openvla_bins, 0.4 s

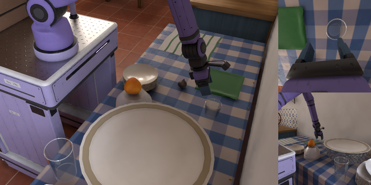R 281 -25 1105, 39 75 53, -24 64 -73, 70. Camera 821, 0 -76 -65

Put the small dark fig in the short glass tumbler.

85 82 172 129 106 111 189
